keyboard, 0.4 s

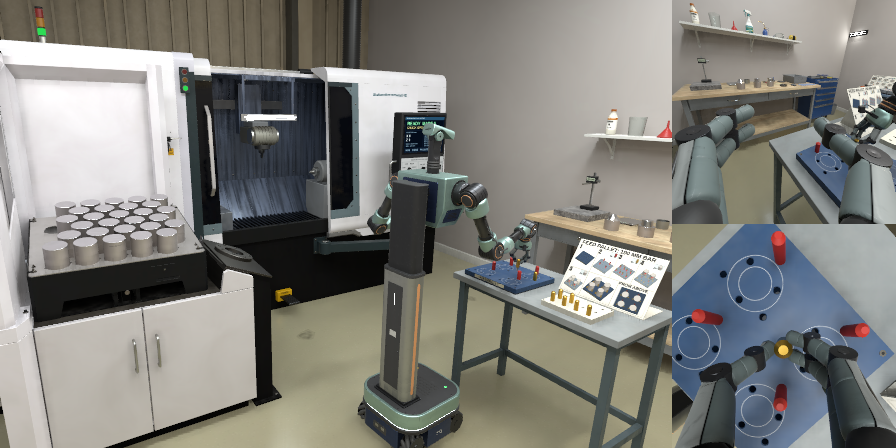R 1042 812 2400, 5 93 37, 99 0 -15, 11, tips 0 -18 145, 12 10 146, -12 12 146. L 769 598 2705, 100 0 1, 1 1 -100, 66, tips 0 42 145, 12 -41 147, -12 -41 147. Base. Camera 926, 0 25 97, 100 -2 0

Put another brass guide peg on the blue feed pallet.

R> d1 f8 s1 x11 L> s1
